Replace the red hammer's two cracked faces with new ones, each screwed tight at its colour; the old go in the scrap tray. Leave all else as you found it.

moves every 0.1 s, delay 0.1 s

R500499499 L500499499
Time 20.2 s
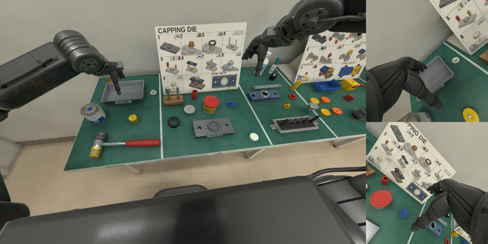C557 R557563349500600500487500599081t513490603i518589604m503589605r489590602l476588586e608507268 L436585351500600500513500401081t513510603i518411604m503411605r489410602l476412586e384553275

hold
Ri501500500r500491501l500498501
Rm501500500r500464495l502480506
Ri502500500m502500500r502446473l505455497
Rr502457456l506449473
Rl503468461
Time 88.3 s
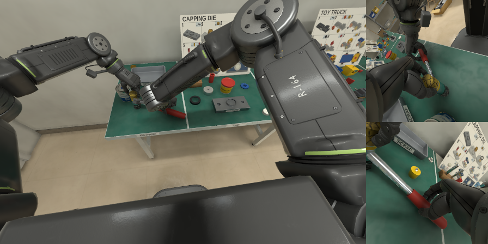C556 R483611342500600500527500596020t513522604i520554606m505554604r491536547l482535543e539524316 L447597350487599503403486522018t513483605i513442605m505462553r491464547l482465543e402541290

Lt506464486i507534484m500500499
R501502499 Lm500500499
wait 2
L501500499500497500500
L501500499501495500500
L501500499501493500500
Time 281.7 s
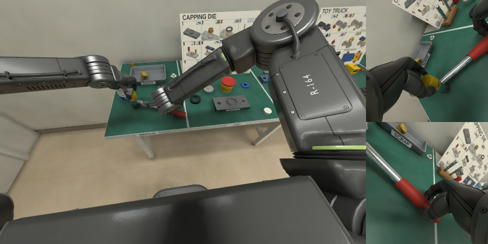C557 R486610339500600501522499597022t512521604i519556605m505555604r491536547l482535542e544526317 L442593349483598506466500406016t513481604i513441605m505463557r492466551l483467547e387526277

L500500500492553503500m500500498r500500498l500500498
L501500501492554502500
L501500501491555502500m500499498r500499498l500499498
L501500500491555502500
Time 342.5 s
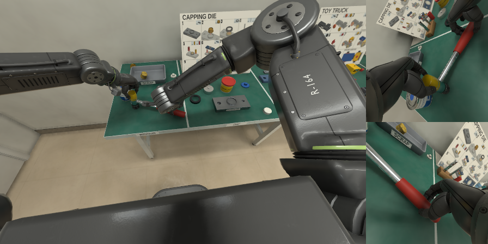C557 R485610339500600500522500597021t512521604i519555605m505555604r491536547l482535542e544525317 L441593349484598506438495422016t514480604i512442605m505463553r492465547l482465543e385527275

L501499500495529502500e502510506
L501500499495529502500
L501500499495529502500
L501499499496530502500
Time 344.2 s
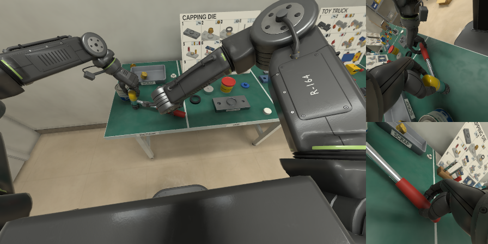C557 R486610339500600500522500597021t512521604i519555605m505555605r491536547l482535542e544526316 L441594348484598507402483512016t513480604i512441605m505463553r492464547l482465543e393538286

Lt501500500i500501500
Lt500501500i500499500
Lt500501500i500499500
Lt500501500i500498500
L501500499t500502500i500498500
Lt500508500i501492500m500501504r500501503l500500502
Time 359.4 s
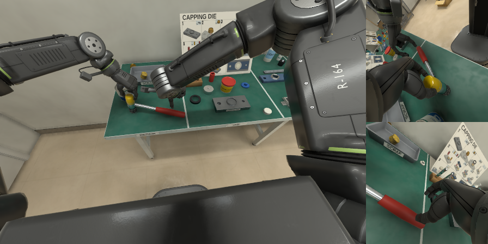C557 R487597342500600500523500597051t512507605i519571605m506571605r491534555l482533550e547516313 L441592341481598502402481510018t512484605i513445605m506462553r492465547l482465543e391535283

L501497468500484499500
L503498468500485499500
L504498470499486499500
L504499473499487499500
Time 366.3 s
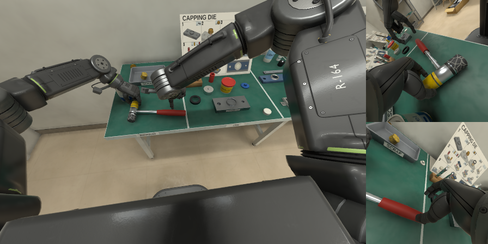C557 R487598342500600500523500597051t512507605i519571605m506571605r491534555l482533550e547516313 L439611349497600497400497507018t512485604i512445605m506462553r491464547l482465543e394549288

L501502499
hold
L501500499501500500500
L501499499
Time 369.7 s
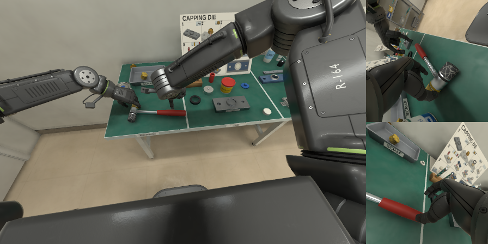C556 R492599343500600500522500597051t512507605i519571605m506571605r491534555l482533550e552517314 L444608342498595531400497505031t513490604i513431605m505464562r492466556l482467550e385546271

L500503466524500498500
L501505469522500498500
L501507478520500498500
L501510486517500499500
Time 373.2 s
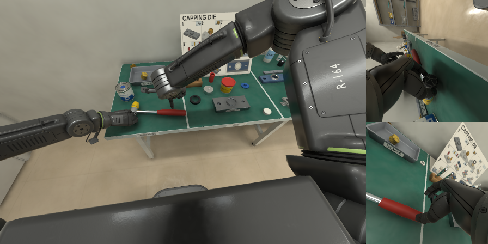C557 R487598343500600500523500597051t512507605i519571605m506571605r491534555l482533550e547516313 L438613330501571571400498504019t513484604i513442605m506463554r492467550l482467544e370550251

L502491501499500502500m500499499r499499499l500499499
L502491502499500502500
L502491502
L502491502500501502500
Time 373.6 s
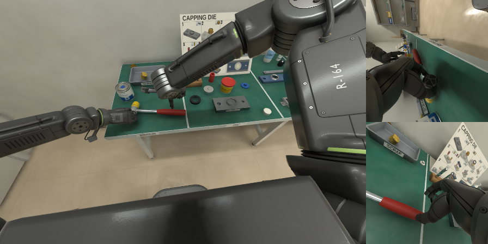C557 R487598343500600500523500597051t512507605i519571605m506571605r491534555l482533550e547515313 L438611330499572570400496503019t513484604i513442605m505463553r492466548l482466543e370549251

L502491502499501502500r500499499l500499500
L502491502499501502500e502493506
L502491502499501502500
L502491503
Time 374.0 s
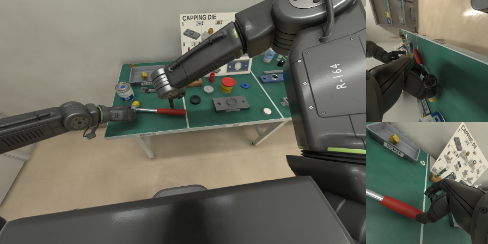C557 R487598343500600500523500597051t512507605i519571605m506571605r491534555l482533550e547515313 L439608331498572569400494504019t513484604i513442605m505463553r491465548l482465543e370548252

L502492503500501502500
L502492503
L502492503499501502500
L502492504
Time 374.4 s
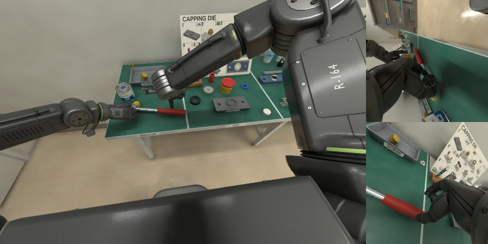C556 R492600343500600500522500597051t512507605i519571605m506571605r491534555l482533550e552517314 L444608333497573569400492505019t513484604i513442605m505463553r491465548l482465543e376548253

L502492504499501502500
L502493504
L502493504499501502500
L502493504
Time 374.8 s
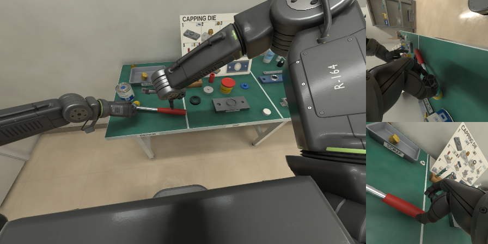C556 R492600343500600500522500597051t512507605i519571605m506571605r491534555l482533550e552517314 L444606334497574568401490506019t513484604i513443605m505463553r491465548l482465543e377547255

L502493504498501502500
L502492504
L502492505498501502500
L502492505498501501500
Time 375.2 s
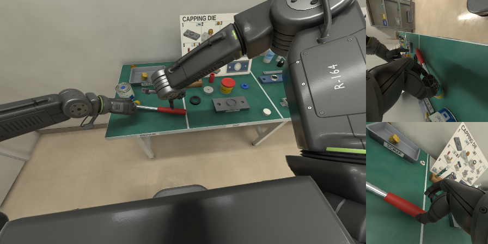C556 R492600343500600500522500597051t512507605i519571605m506571605r491534555l482533550e552517314 L445604336496575566401488507019t513484604i513442605m505463553r491465548l482465543e378546257

L502493505498501501500
L502494505497501501500
L502494505497501502500
L502493506497501502500
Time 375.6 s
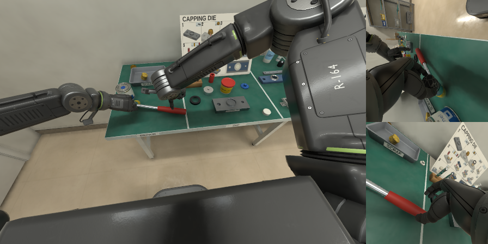C556 R492600343500600500522500597051t512507605i519571605m506571605r491534555l482533550e552517314 L445602338496576564401488508019t513484604i513442605m505463553r491465548l482465543e378545259

L502493506497501502500
L502493506497501501500
L503493506497501502500
L503494506496501502500
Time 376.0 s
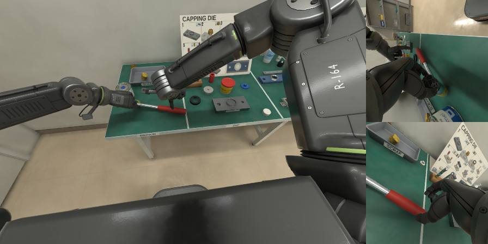C556 R492600343500600500522500597051t512507605i519571605m506571605r491534555l482533550e552517314 L445601340495579561402486510019t514484604i513443605m505463553r491465548l482465543e380544261

L503494506495501502500
L503494506495501501500
L502494506495501501500e508494513
L502494506495501501500
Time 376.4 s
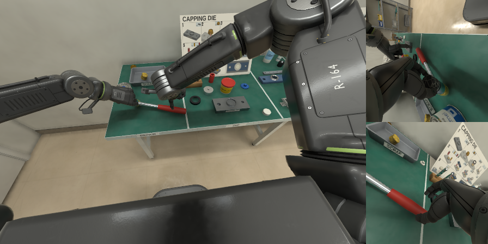C556 R492600343500600500522500597051t512507605i519571605m506571605r491534555l482533550e552517314 L446599342494582557402485512019t514484604i513443605m505463553r491465548l482465543e381543265

L502494506495501502500
L503494507494501502500
L503495507493501502500
L503495507493500502500
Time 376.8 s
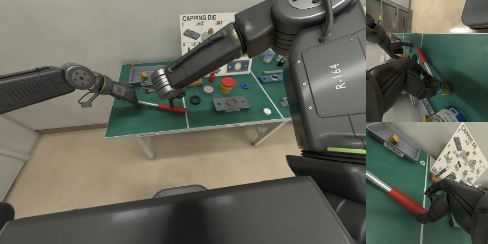C556 R492599343500600500522500597051t512507605i519571605m506571605r491534555l482533550e552517314 L446598344494585552402484514019t514484604i513443605m505463553r491465548l482465543e384541268

L503495507493500502500
L503495507492500502500t499485497r500499499
L503495508491501502500
L502496508491501502500
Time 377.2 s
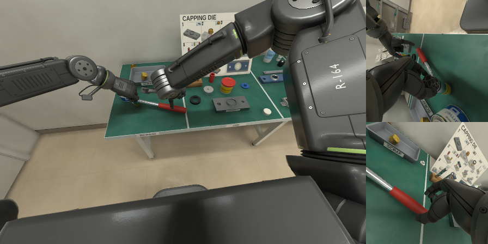C556 R492599343500600500522500597051t512507605i519571605m506571605r491534555l482533550e552517314 L446597346492589545403484516019t514484604i513443605m505463553r491465547l482465543e387540273

L502496508491500502500
L502496508491500502500
L503496508491500502500
L503496508491500502500
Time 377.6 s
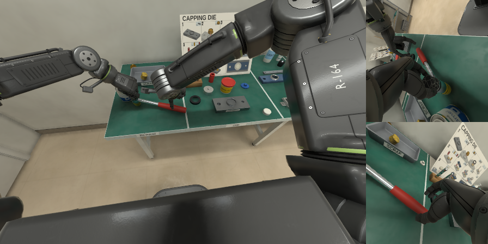C557 R492599343500600500522500597051t512507605i519571605m506571605r491534555l482533550e552517314 L447596349491593535403484518019t514484604i513443605m505463553r492464547l482465543e391539278

L503497508491500502500
L503497507491501502500
L503497508491501502500
L503497508491500502500
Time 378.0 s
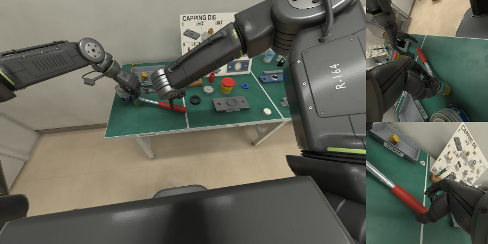C557 R492599343500600500522500597051t512507605i519571605m506571605r491534555l482533550e552517314 L447596351489596526403484520019t513484604i513443605m505463553r492464547l482465543e395539283

L503498508491500503500
L503498508490500503500
L503499508490500503500e524500519
L503499507491500502500
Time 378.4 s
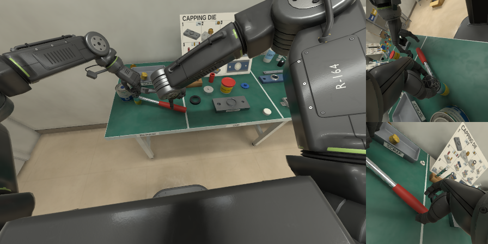C557 R492599343500600500522500597051t512507605i519571605m506571605r491534555l482533550e552517314 L448596354487598515404484522019t513484604i513442605m505463553r492464547l482465543e401539289

L502499507492500502500
L502499505494500501500
L501499503496501501500
hold
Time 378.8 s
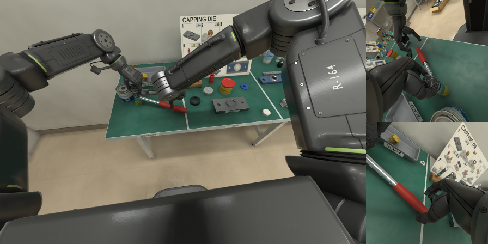C557 R492601343500600500522500597051t512507605i519571605m506571605r491534555l482533550e552517314 L448597356486599506404485524019t513484604i513443605m505463553r492464547l482465543e408541293

hold
hold
hold
R500502502
R500506505
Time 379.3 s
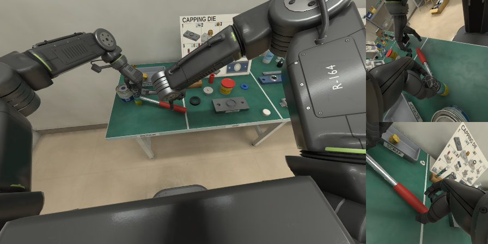C557 R492601343500600500522500597051t512507605i519571605m506571605r491534555l482533550e551517314 L448597357485599504404485525019t513484604i513443605m505463553r492464547l482465543e409541294

R500510508
R500513509
R500517508t500505500i500498500m500498500
R500519506t500502500
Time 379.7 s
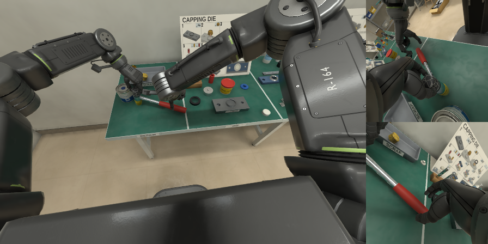C557 R492604345500600500522500597051t512507605i519571605m506571605r491534555l482533550e551520315 L448597357485599504404485525019t513484604i513443605m505463553r492464547l482465543e409541294

R500520503t500503500
R500519501t501508499i500495500m499495499r500500498l500500499
R500517500t500502500i500498500m500498500r500499500l500499500
R500514499t500498500i501500500m500500501
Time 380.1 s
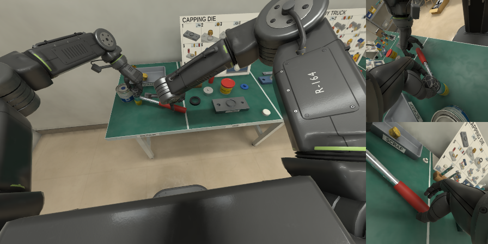C557 R492610347500600500522500597044t513512605i519568605m506569605r491534555l482533549e550524317 L448597357485599504404485525019t513484604i513443605m505463553r492464547l482465543e409541294

R500510499m500502501l500500501
Rm500501500
hold
hold
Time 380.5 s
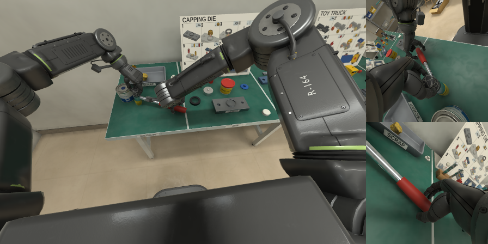C557 R492614347500600500522500597045t513510605i520568605m505568606r491533555l482533550e549527317 L448597357485599504404485525019t513484604i513443605m505463553r492464547l482465543e409541294

hold
Rt500503500i500497500m500497500
Rt500505500i500495500m500495500
Rt500505500i500495500m500495500
Rt500505500i500495500m500495500
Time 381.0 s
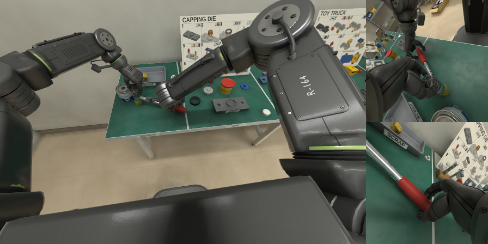C557 R492614347500600500522500597039t513513605i520565605m505565605r491533555l482533550e549527317 L448597357485599504404485525019t513484604i513443605m505463553r492464547l482465543e409541294

Rt500504500i500495500m500495500
Rt500504500i500495500m500495500
Rt500504500i500495500m500495500
Rt500504500i500495500m500495500 L501499498
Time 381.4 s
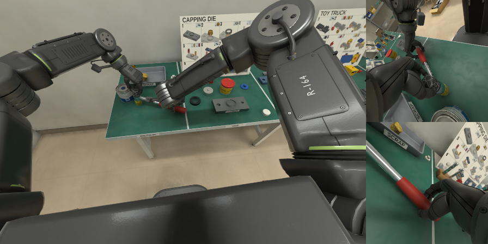C557 R492614347500600500522500597029t513518605i520559605m505560605r491533555l482533550e549527317 L448597357485599504404485525019t513484604i513443605m505463553r492464547l482465543e409541294

Rt500505500i500495500m500501500
Rt500504499i499498499m500498499
Rt501511497i499495498m500495498r500501498l500500498 L501499499
Rt501517495i498492497m500491497r500500497
Rt501518495i499491498l501500498
Ri499491498m499491497r500500498l501501498
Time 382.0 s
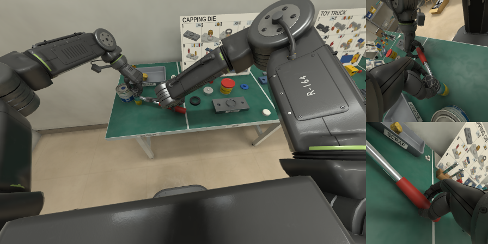C557 R492614347500600500522500597024t513521604i520557605m506557605r491534553l482533548e549527317 L448597357485599504404485525019t512484604i513443605m505463553r492464547l482465543e409541294

Rr500500498
Rr500500498l500500498 Lt501484497i502514496
Rt502518495r500500498l500500498
hold
Rr500501498l500500498
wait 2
R501498499r500501498l500501499
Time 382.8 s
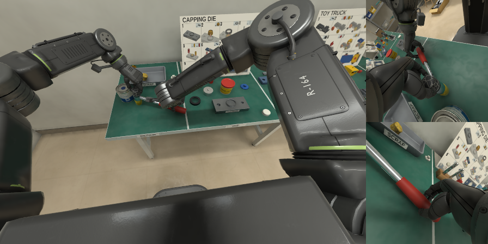C557 R492614347500600500522500597023t513521604i520556605m505557605r492534549l482534544e549527317 L448597357485599504404485525019t513484604i513443605m505463553r492464547l482465543e409541294

Re498498499
hold
hold
hold
hold
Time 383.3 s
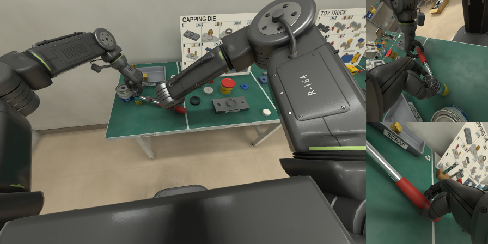C557 R492614347500600500522500597023t513521604i520556605m505557605r492535547l482535543e548526317 L448597357485599504404485525019t513484604i513443605m505463553r492464547l482465543e409541294

hold
R501500499
R501501499
R501502499
R501503499
R501504500
hold
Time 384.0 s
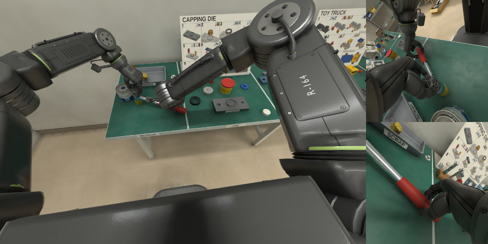C556 R492614347500600500522500597023t513521604i520556605m505557605r492535547l482535543e548526317 L448597357485599504404485525019t513484604i513442605m505463553r492464547l482465543e409541294

Lt502485496
hold
hold
R500501499
hold
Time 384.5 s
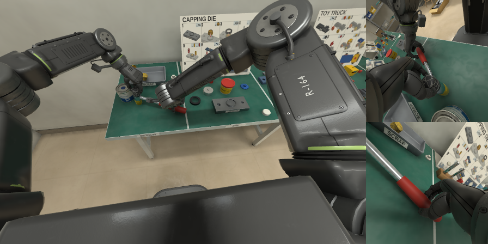C556 R492615347500600500522500597021t513522604i520555605m505556605r492535547l482535543e548527318 L448597357485599504404485525019t513484604i513442605m505463553r492464547l482465543e409541294

hold
Rt500516495m500493498r500501500
R501500499
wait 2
R501500499 Lt503474492i504524491m500500501r500500501
R501501499 Lt505461484i507536482
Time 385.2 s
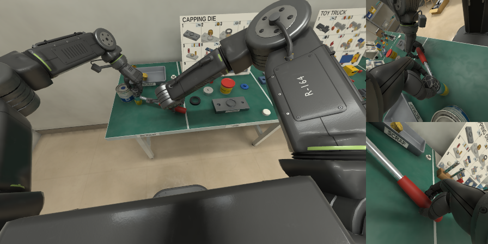C557 R492615347500600500522500597020t513523604i520555605m505556605r492536547l482535543e548527318 L448597357485599504404485525019t513484604i513442605m505463553r492464547l482465543e409541294

R501502499 Lt505459481i506538479
Lt504459481i505539478
Lt505459480m500500499r500499499
R501501500t500515496i499491498m500492498
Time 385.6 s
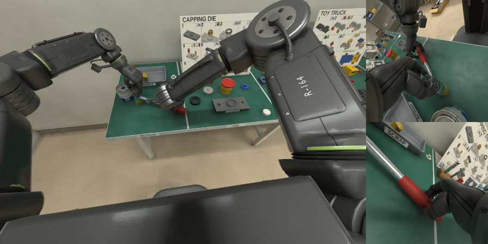C556 R492616347500600500522500597019t513524604i520554605m505556605r492536547l482535543e548528318 L448597357485599504404485525017t513482604i513443605m505463554r492464548l482465543e409541294

R501501500
R501501499
R501502499
hold
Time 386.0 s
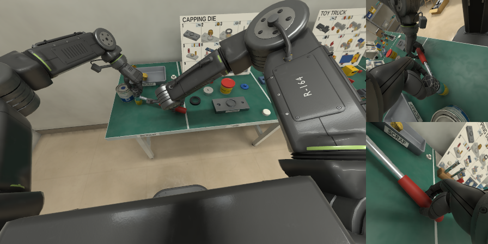C557 R492616347500600500522500597017t512524604i520553605m505554605r492536547l482535543e548528318 L448597357485599504404485525017t513482604i513442605m505463553r492463547l482465543e409541294

Rt501516495i499492497m499491497
R501500499t501512497i499493498m500493498
R501499499t500507499i499496499m500496499
Rt500502500i500499500m500499500
Rt500499500i500501500m500501500
Rt500499500i500502500m500502500
Rt500498500i500502500m500502500
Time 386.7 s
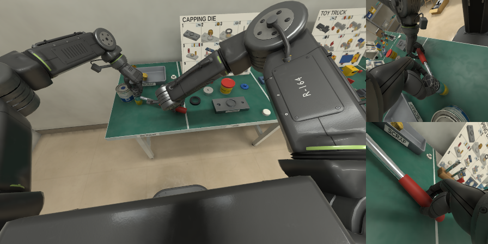C557 R492617347500600500522500597017t512524604i520553605m505555606r492536547l482535543e548528318 L448597357485599504404485525017t513481604i513442605m505463553r492463547l482465543e409541294

Rt500498500i500502500m500503500
Rt500494500i500507500m500506500r500499501l500500501
Rt500489500i500511500m500510499r500499504l500499503
Rt500491500i500510500r500499503
Rm500505500r500498503l501499504
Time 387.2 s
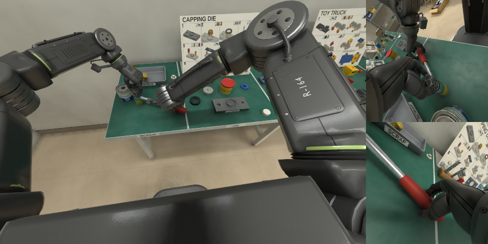C557 R492617347500600500522500597034t512516604i520562605m506563605r492535550l481534545e548528318 L448597357485599504404485525017t513481604i513442605m505463553r492463547l482465543e409541294

Rr500498503l501499503
Rt501499500l501499503
hold
R501496499r500500502
R500493499l500500501
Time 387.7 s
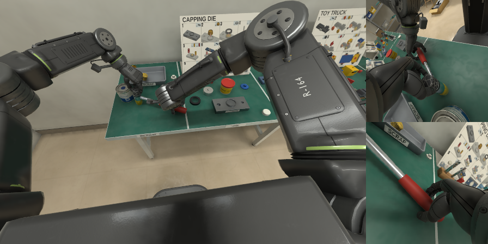C557 R492617347500600500522500597041t513513604i520566605m506566605r492533553l482532549e548528318 L448597357485599504404485525017t513481604i513442605m505463553r492463547l482465543e409541294

R500490499
R500489499r500501501
R501491499
hold
